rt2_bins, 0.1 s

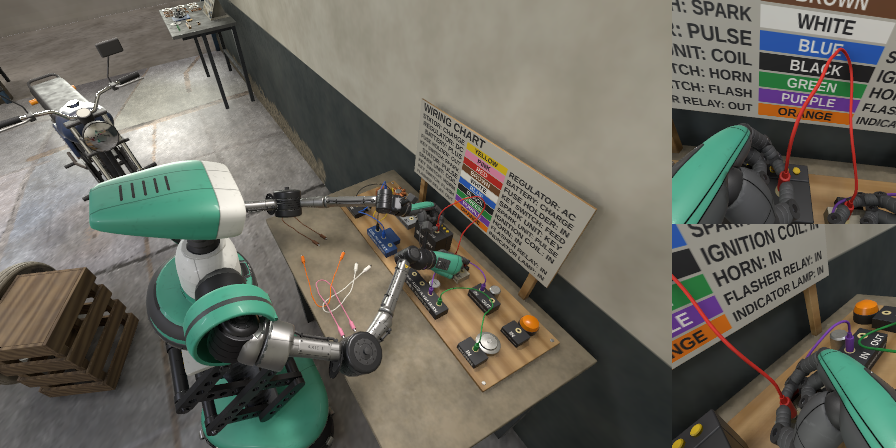R 758 -163 57, 68 39 -63, 50 -87 1, 0, tips 17 35 106, 19 55 108, 7 45 63, -10 43 56, -22 42 51. L 750 -74 112, 28 -63 -72, -94 -34 -6, 2, tips 19 -34 107, 18 -56 108, 6 -45 63, -10 -43 56, -22 -41 51. Base. Camera 152 -659 984, 26 65 -72, 89 -45 -8

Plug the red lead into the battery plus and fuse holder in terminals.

0 127 127 127 126 132 128 255 128 128 128 128 128 128 128 128 128 128 128 128 128 128 128 128 128 128 128 128 128 255 128 128 128 128 128 128 128 128 128 128 128 128 128 128 128 128 128 128
